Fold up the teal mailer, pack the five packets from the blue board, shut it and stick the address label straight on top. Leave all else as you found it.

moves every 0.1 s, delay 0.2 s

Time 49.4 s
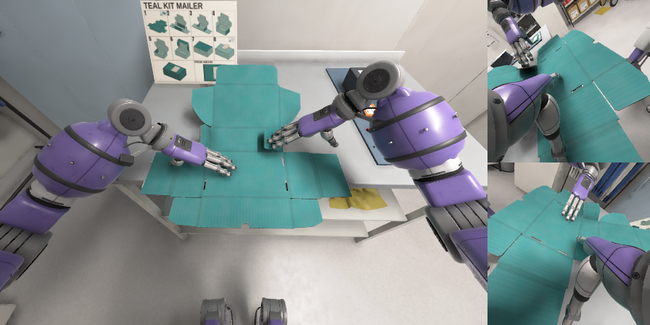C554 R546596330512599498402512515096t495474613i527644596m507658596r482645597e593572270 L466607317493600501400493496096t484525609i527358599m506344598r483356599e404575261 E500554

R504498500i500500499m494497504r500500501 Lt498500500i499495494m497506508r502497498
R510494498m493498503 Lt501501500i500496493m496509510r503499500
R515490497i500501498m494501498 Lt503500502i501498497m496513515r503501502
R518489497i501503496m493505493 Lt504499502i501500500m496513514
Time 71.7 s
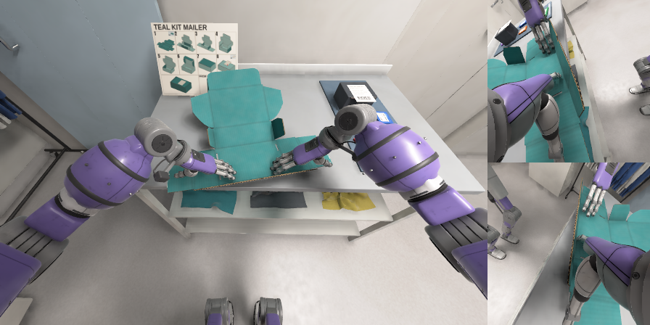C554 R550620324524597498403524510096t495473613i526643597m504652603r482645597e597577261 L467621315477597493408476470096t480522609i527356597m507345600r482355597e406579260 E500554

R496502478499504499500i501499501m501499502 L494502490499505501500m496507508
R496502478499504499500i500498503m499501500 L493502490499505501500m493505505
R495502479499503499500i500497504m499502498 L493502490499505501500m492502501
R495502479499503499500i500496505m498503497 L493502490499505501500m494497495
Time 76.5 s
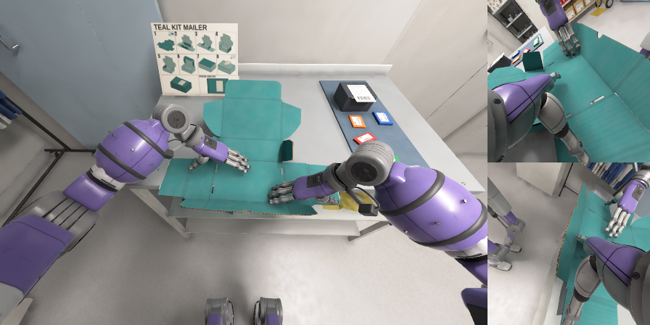C554 R546620298523597494406524523096t495473612i528648590m504653602r482645597e606576243 L478623330489599500401489502096t517531614i527356596m505346602r482355597e419579273 E500554

R500499500i500494507m500499501 L500512499
R501490503i500495506m500500499 L500510499m499504505
R501481506500500500500m501505493 Lt501498501m498508509
R502479504501500504500m501506493 Lt505498502m498512513r501501501
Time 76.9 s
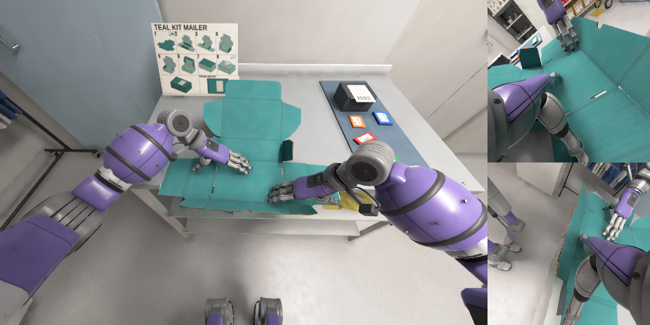C554 R546620298523597494406524523096t495473612i526645594m504652605r482645597e607576244 L478626331491600501400491502096t517532613i527356596m505343597r482355597e420580273 E500554

R504482500502499509500m500506493 Lm497514514
R507487495503498514500 Lm496514514
R508490492503497517500m499500500 L499508498499500503500t505497502
R506494488503498517500m500499500 Lt504496502r499499500
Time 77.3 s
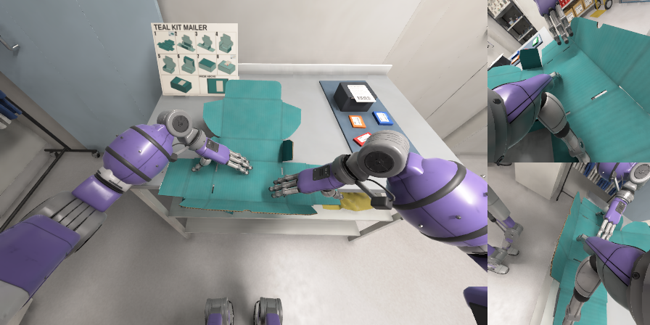C554 R547611299514599497404515523096t495473612i526643596m505656599r482645597e611571241 L479626331492600501400492503096t519533613i527356596m505345599r483356598e420580273 E500554

R504499482504499516500e511487463
R499507470504500515500e507490453
R494515459503501515500m500503496e501493445
R492519452503502515500e492497439
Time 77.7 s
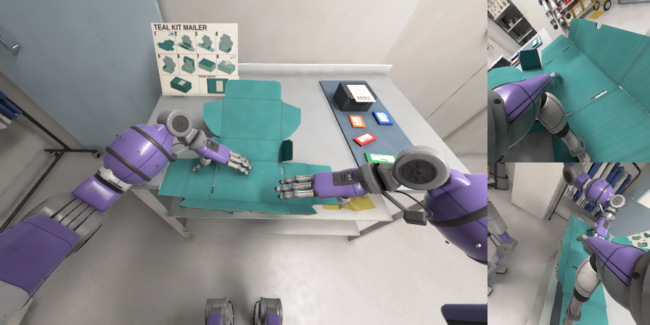C554 R548610292490599503403490520096t495473612i526643596m504653603r482645598e616566224 L479626331493600501400493504096t520532612i527356596m503345600r482355597e420580273 E500554

R490520454503502513500
R481525472502503509500
R470530491500504506500
R463532504500504503500
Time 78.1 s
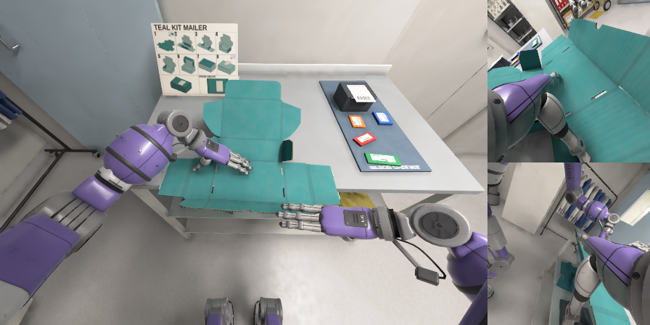C554 R543617274470595508408469522096t495473612i526643596m504654601r482645598e611567202 L479626331492600501400492504096t520532613i527356596m503345600r482355598e420580273 E500554

R463530507500504502500
R477518505500503501500
R491507502
hold
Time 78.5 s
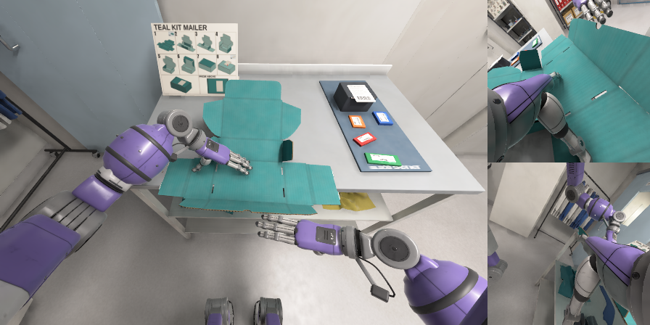C554 R528630275466594510411465528096t495473612i526643596m504655601r482645598e602579203 L479626331492600501400492504096t520532613i527356596m503345600r482355598e420580273 E500554

hold
Lt487498501i499504505m502502502r501501501
Lm503503504
Lt487497501m504504506r501502502
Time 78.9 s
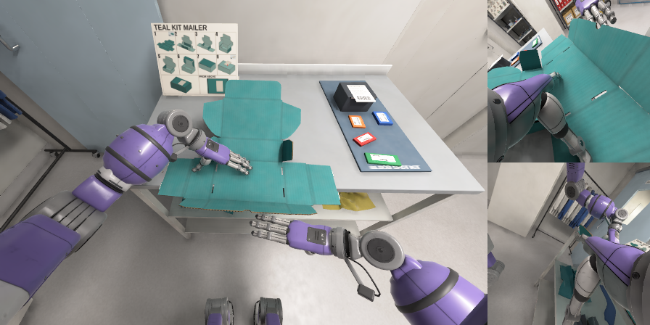C554 R528631275466594511411465528096t495473612i526643596m504655601r482645598e601579203 L479626331492600501400492503096t519532613i527357597m503345600r482355598e420580273 E500554

Lt487494501i499505505m505505507r501503503
L499508500t488494501i499507507m505508509
Rm500501498 Lt494496502i498509509m504509510r500504503
hold
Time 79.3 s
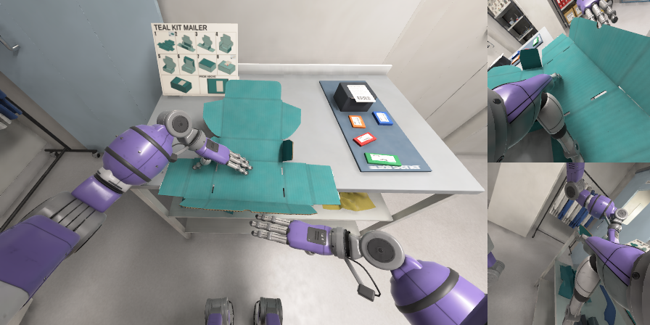C554 R528631275466594511411465528096t495473612i526643596m504655601r482645598e601579203 L479626331493600501400493502096t505530612i527359600m506344600r484357600e419580273 E500554

hold
Rm500503496
hold
hold
R501492509500499499500m500502497
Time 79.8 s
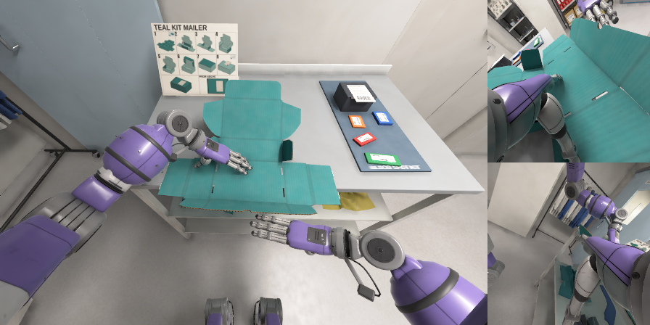C554 R528631275466594511411465528096t495473612i526643596m504654602r482645598e601579203 L479626331493600501400493502096t504530613i527361602m506346601r483359601e419580273 E500554

R503483517500498497500
R505480521498495494500 Lt499500500i499500500m498501501r500500501
R506480521497492492500 Lm496500499r500502503
R506481522497492489500m500503496 Lt499499500i498500499m495499497r500504505
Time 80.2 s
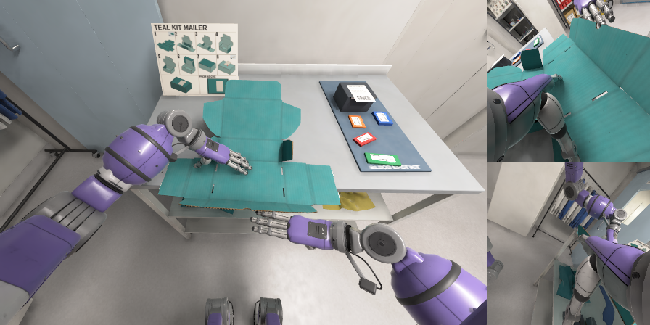C554 R529625280470595508408469525096t495473612i526643596m504653602r482645598e604579211 L479626331493600501400493502096t503530613i527360601m506345601r483359601e419580273 E500554

R506481522497493487500r499501499 Lt500499501m495501500
R506483522497494486500r499501498 Li498502502m496504505r500506506
R506484523497495485500r498502497 Lt497497501i498504504m500507509r501507507
R506488526498496486500r497502497
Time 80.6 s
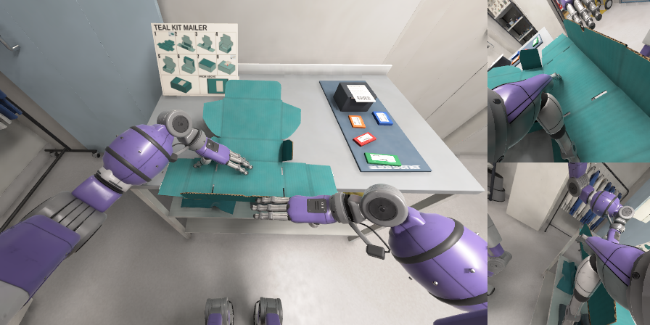C554 R532618287485599503403485516096t495473612i526643596m504654601r483645598e606579229 L478626331492600501400492502096t503529613i526359599m501344598r483358601e419580273 E500554

R504492528499497488500r496502497 Lt490498498i500502502m504502503r501501501
R503496529499498490500r494502498 Lt489497498i501502502m507503504r501499498
R503500529499499491500r493500501 Lt486495498i501504505m509505505r501496495
R503506529499500492500r492497503 Lt490496499m510508508
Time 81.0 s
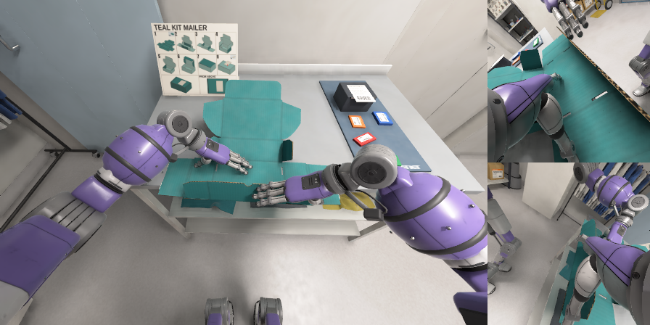C554 R535614298505600500401505510096t495473612i526643596m504655601r484646596e602580246 L479626331493600502400493502096t498529612i526360600m502345600r483358601e419580273 E500554

R503510527499501494500r493494506 Lt494498499m509509509r499501500
R502508518499502496500r491499501 Lt497499499i498508508m506512512r499503503
Rm500501498r486504494
Rr486504494 Lt494498498i501496495m494501502r500502503
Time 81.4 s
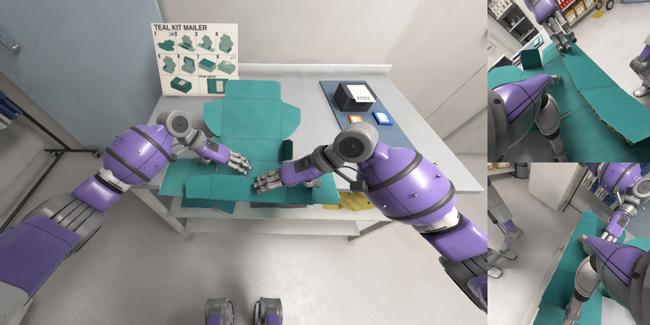C554 R536615309514599499401514507096t495473612i526643596m504655601r490647595e598580255 L479626331494600501400494501096t486525609i526360602m508346601r483357599e420580273 E500554

Rm500502497r486504494 Lm490500501
Rm499505493r486502495 Li502495494m488501501
R501506503499503498500r487499500 Li504495494m490505505r501503503
R501507504m498505493r487496504 Lt499500500i504495494m495504504r502506506
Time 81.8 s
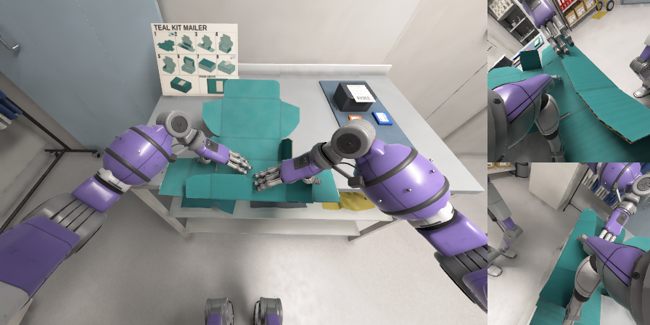C554 R536615309514599500401514507096t495473612i526643596m505654601r485653586e598580255 L479626331494600501400494502096t480524607i525358599m502344599r482357600e419580273 E500554

R500507503m493505492r501496506 Li504496493m500504504r504508507
R499507503m488504493r507497506 Li499503503m505504505r505509508
R499506503m486501497r509499502 Li497506508m510507508r506510509
Rm486496505r506500500 Li497506508m512511511r506511510
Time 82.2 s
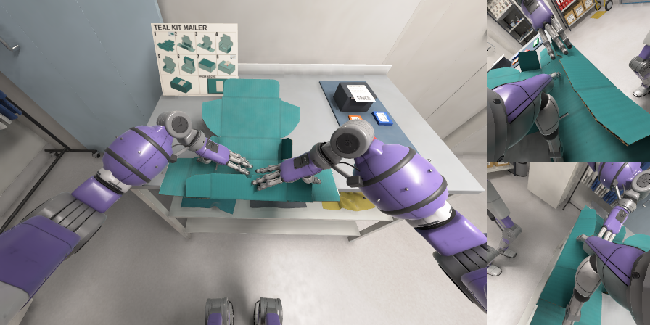C554 R536617310515599499401515508096t495473612i526643596m509662591r474647594e597581255 L479626331493600501400493502096t479524607i530354593m500344598r482358600e419580273 E500554

Rm486490514r506503497 Li498504505m513513512r505512510
Rm486488516r509505493 Li498504504m511514513r503512510
Rm486488515r512505493 Lm506511511r501510509
Rm486487515r513505492 Li498503502m500508509r498508507
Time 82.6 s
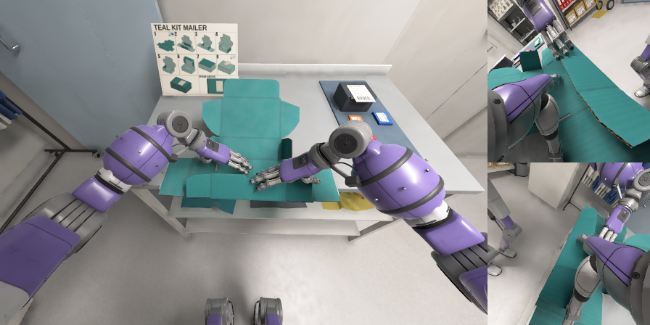C554 R536617310514599499401514507096t495473612i526643596m508662590r480646596e597581255 L479626331494600502400494501096t479524607i527359601m509347602r486361603e419580273 E500554

Rm486487515r512504492 Lm495507508r496506505
Rm486487515r511504492 Lm492506507r495504503
Rm486487515r509504492 Li501500500m490506506r495502502
Rm486487515r507504492 Li503500501m490506506r497501501
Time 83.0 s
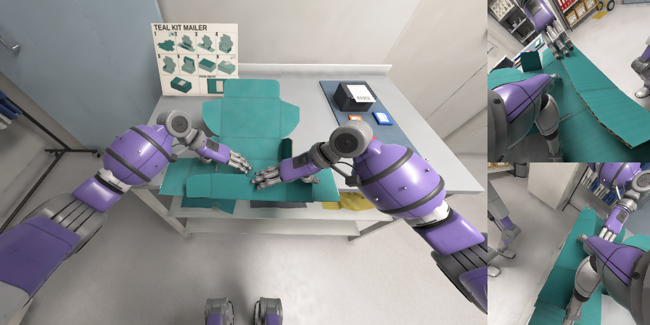C554 R536617311513599499401513508096t495473612i526643596m508660592r483650592e597581255 L479626331495600501400495502096t479524607i524361602m506347602r483361604e419580273 E500554

Rr506504493 Li505503504m491506505r499501501
Rr505504493 Li506505505m494505504r503502501
Rr504504493 Li506505505m497503503r506502501
Rr502504494 Lm502505505r508503502
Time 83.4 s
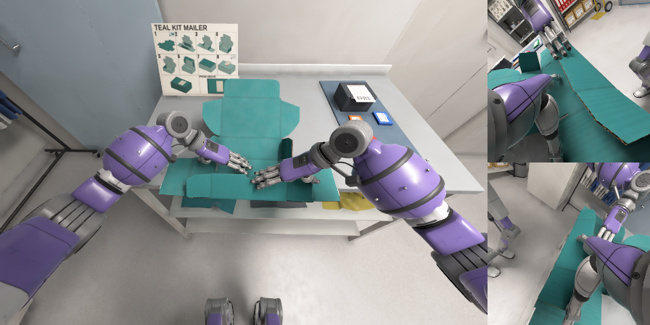C554 R536617311513599499401513508096t495473612i526643596m508660593r483651590e597581255 L479626331494600501400494503096t479524607i526360601m500346601r481359601e419580273 E500554

Rr502503495 Li503505505m506506506r508503503
Rm486487515r501501499 Li501503502m508508508
Rr502495507 Li499499498m509508509r501503505
Rm486487515r502491512 Li496497496m509506508r496504505
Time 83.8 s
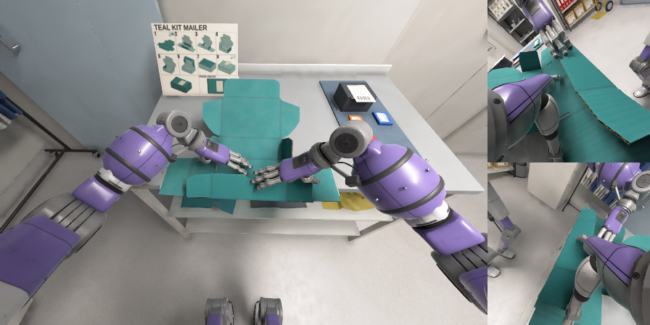C554 R536617310513599499401513508096t495473612i526643596m507660593r482653586e597581255 L479626331494600501400494502096t479524607i529360602m503346600r487359601e420580273 E500554

R503505501m486486515r503492512 Li493500499m508506507r492504505
Rr505497504 Li493502501m506508508r488501500
Rm486486514r507503497 Li499502502m502504504r486496494
Rr509504494 Li503501502m499496495r487496494
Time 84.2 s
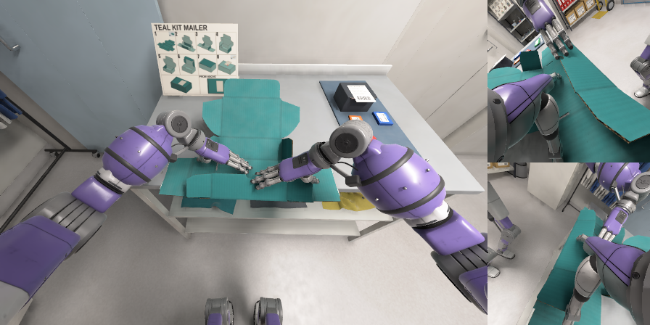C554 R536616310513599500401513507096t495473612i526643596m506658596r480645597e597581255 L479626331494600501400494502096t479524607i524359599m508346602r485360603e420580273 E500554

Rr511505493 Lm496495493r494495494
Rr512505492 L499507498i504502503m494495493r506494493
Rm486486514r513505492 Lt501500501i506505506m493495493r513494493
Rm486486514r512504492 Lt502499502i508506507m493496492r513494493
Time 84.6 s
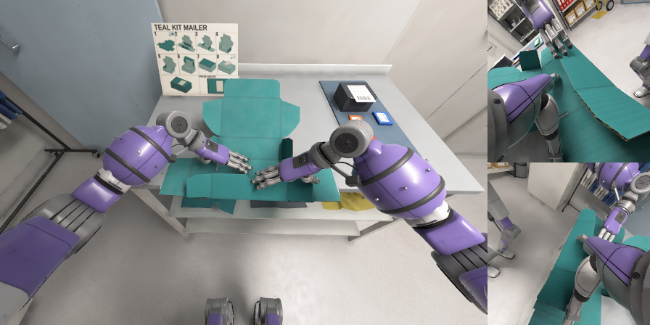C554 R536616310513599500401513508096t495473612i526643596m507659595r482649592e597581255 L478626331493600501400493502096t479524607i524358598m505342596r474355597e420580273 E500554

Rm486486514 Lt503499502i509510510m498499498r509497496
Rm486486514 Lt503499502i510511510m503502504r501501502
Rm486487514r509503494 Li510508508m505503505r497505507
Rr508504494 Lt501499501i509505504m504503504r497507508
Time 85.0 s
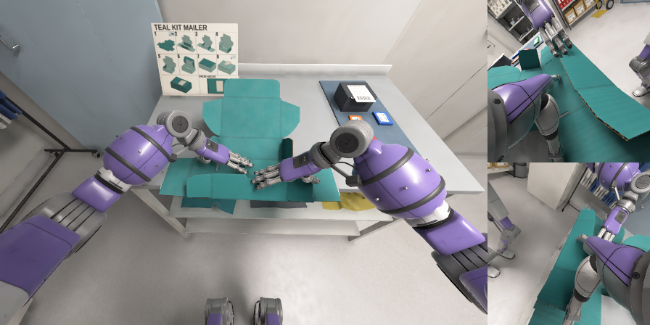C554 R536616310513599499401513508096t495473612i526643596m508659595r483651590e597581255 L478626331493600501400493501096t481523609i526359600m500341594r487351592e420580273 E500554

Rm486488513r507504494
Rr506502496
Rr505497504 Lt496500498i495494493m501506506r498495494
Rr504496507 Lt494499497i492494493m501508508r497495494
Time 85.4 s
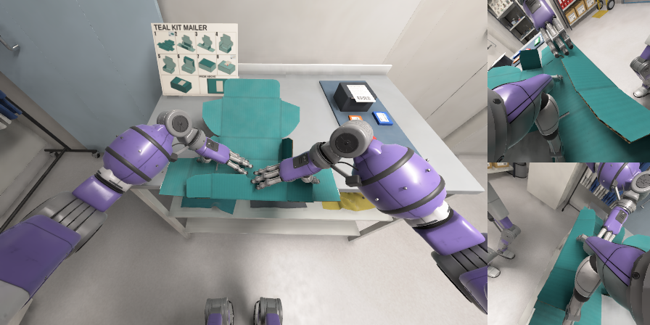C554 R536617310513599499401513508096t495473612i526643596m508659594r483653586e597581255 L479626331493600501400493501096t482522610i529360601m504344598r484358601e420580273 E500554

Rm486487514r504496506 Lt493498497i490495493m501509509r497495494
Rr504496505 Li492496493m503511512r499496493
Rr505494507 Lt500500501i501500500m505508510r501500500
Rr505492510 Lt504503501i506501502m507506509r502502502
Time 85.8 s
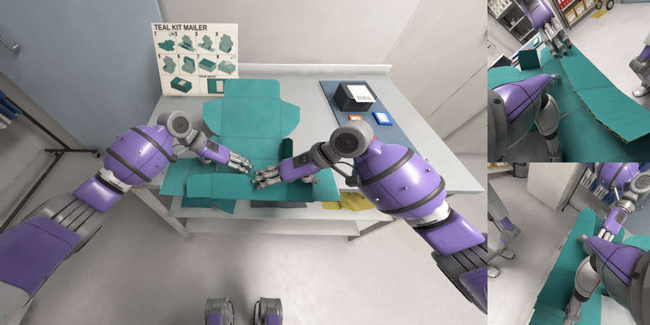C554 R536616310513599500401513508096t495473612i526643596m507658595r481650591e597581255 L479626331493600501400493502096t475521607i520356596m502344597r481353595e420580273 E500554

Rm486488513r506487514 Lt505505500i507502503m508506508
Rr507488513 Lt506505500i504503503m508509511r501501501
Rr508488511 Lt506502501i505503503m507512513r500496495
Rm486487513r510494505 Lt501501500i506503503m506510511r500495493
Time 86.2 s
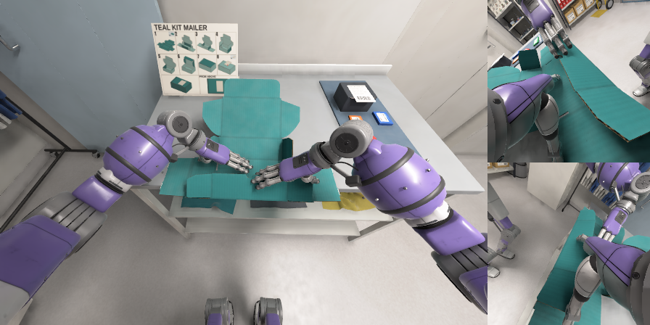C554 R536616310513599500401513508096t495473612i526643596m507658595r481642601e597581255 L479626331493600501400493502096t479522608i524357597m505343598r483356598e420580273 E500554

Rm486486514r511500500 Lt498500499i505507506m505506507
Rr511506494 Lt495498499i502509508m504505505r500500499
Rm487486514r512509489 Lt496497499i498510509m503503503r500501501
Rr512509487 Lt499500499i495510509m502502502r500501501
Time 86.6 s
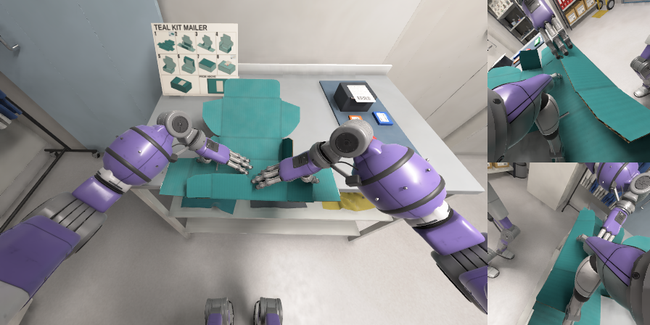C554 R535616311512599500401512508096t495473612i526643596m507657597r482641602e597581255 L479626331493600501400493501096t481524608i529359600m505344599r483353595e420580273 E500554

Rm486486514r512506491 Li493508508m502505505
Rm486486514r511504493 Lt501502500i493506506m501507507r499496495
Rm486486514r510499500 Li493505506m500509510r499495493
Rm486487514r509495505 Li495506506m499511511
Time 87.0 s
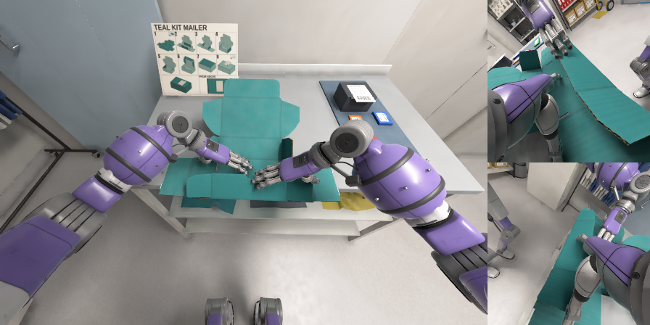C554 R536616311513599499401513508096t495473612i526643596m508659595r483649592e597581255 L479626331494600501400494502096t479523607i525360601m505345599r483356599e420580273 E500554

Rm486488513r508492510 Li497507507m500509511r500499499
Rm486489512r507494508 Li499508507m501509510r501500500
Rr506495507 Li501506505m503509510r501501501
Rm486490511r506493508 Li504502502m504511511r500503503
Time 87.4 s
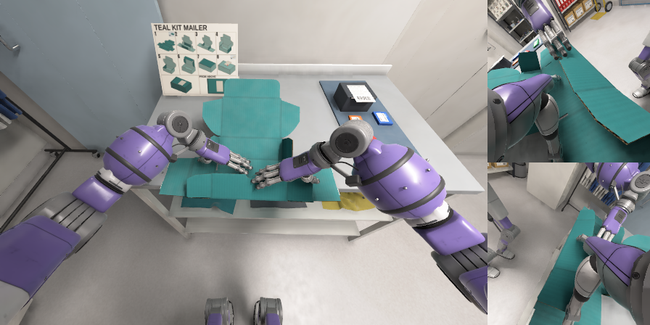C554 R536616311513599499401513508096t495473612i526643596m508658595r483646596e597581255 L479626331494600501400494503096t479522608i524360602m503345601r482354596e420580273 E500554

R503506499m486491511r506492508 Li505503502m504511510r500505505
R503501491499501498500r506495505 Lm504510510
R503496482499501501500m486490511r507499501e507501486 Li503503502m503511510
R502494477499500503500m487486514r509500499 Lt501502499i501504503m501512512r500503503
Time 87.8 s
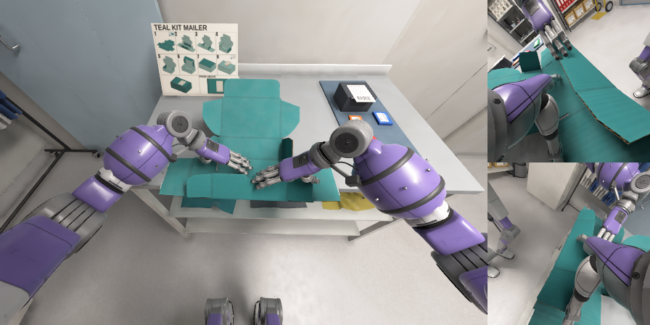C554 R536616309512599500401512508096t495473612i526643596m506658596r481642600e598580254 L479626331494600501400494502096t479522608i527360601m506346601r483358600e420580273 E500554

R502496475499500503500m488486514r512501497 Lt501503498i499504504m499513512r500504504
R501500474500502504500m491485513r513501497 Li497505505m497511511r500505505
R499504475500504505500m494487512r512501497 Lt500500501i496505506m496509510r500505505
R498507476500505505500m496492507r508500500 Lt500499501i496505506m495507508r501505505
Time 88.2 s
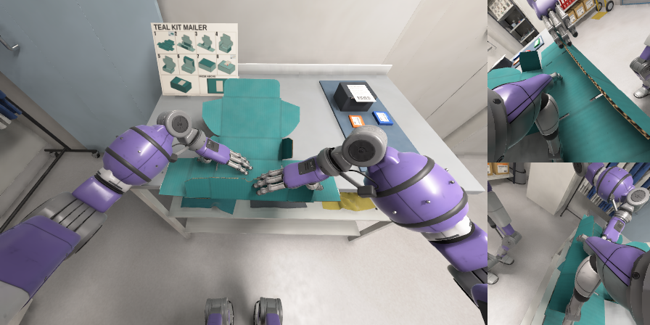C554 R535612301506600500400506508096t495473612i526643596m502652604r484645596e602580245 L479626331494600501400494502096t480525607i527361601m506347601r483359601e420580273 E500554

R497509476500506505500m499502498r502495507 Li496505506
R496510475500507505500m502511488r495495507 Lt500503498i498504504r502505504
R496509478500507505500m505513485r491495507 Lt500501499i499502501m498507508r503504503
R497505487500505503500m506513485r489494506 Lt500501500i502497497m500507508r504503502
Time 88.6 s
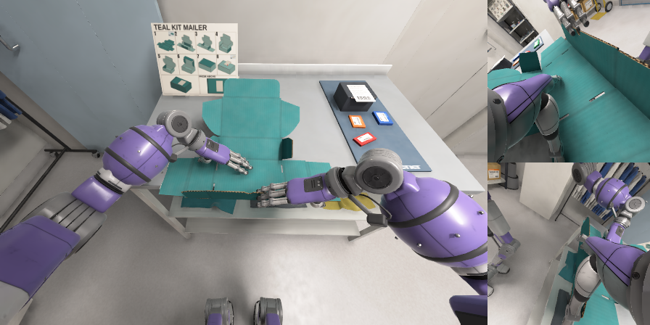C554 R534615291497600501401497516096t495473612i526643596m502645610r487646596e606579232 L479626331494600501400494503096t480523608i524361603m503346602r482360603e419580273 E500554

R499503495m505508489r491496504 Li503495494m501507508r504502502
R500501500m500500501r498500500 Lt499501499i504496495m502502503r504502502
Rm497495506r505504496 Li503497495m502499498r502502503
Rm496497504r507505495 Lt500502499i500499499m501496494r500503504
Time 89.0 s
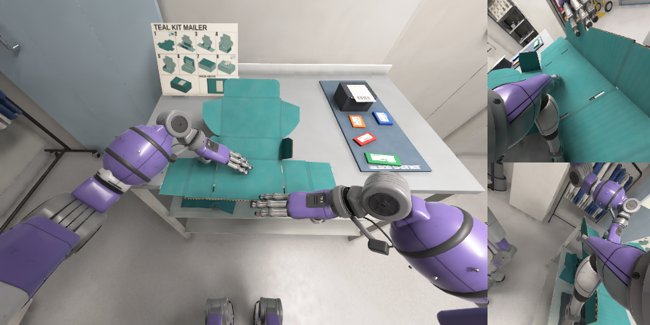C554 R533617286493600502403493522096t495473612i526643596m508660593r474640602e607578227 L479626331494600501400494503096t480521610i526358599m504345601r485359601e419580272 E500554

R500498504m498497504r505505494 Lt501501500i499496495m500496494r498505505
R500497509m499498503r505505493 Li497495494m498500499r496508507
R501496512r503505493 Li497496495m498505506r495509508
R501496511r500505494 Lt502502500i499502502r495511509
